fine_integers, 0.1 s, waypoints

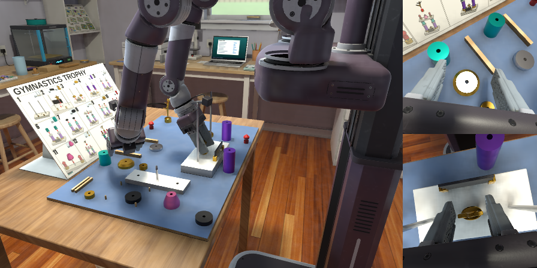R 304 -8 60, -50 0 -87, 1 100 0, 48. L 533 109 69, 50 -50 -71, -71 -70 0, 72. Base. Camera 41 790 471, 30 -86 -40, -94 -33 0
30420,-850,5981,-123,-26168,31,4804,53339,10880,6856,24512,-10254,10177,7187,0,0,0

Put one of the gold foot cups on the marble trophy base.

31044,-813,7308,-112,-26172,21,4804,53345,10906,6879,24509,-10321,10130,7187,72,20,8
